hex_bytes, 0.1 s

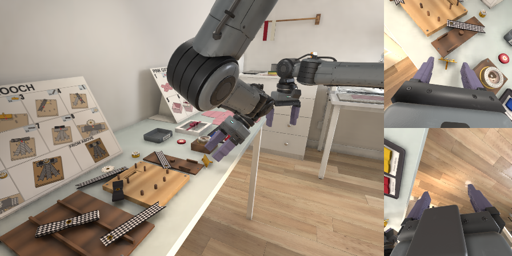R 354 270 796, 0 100 0, 98 0 18, 94. L 66 302 608, -69 71 -17, -24 0 97, 66. Base. Camera 344, 0 34 94, 100 1 0

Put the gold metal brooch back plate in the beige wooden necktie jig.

8008008008008008000008048008118008008004BB800800800
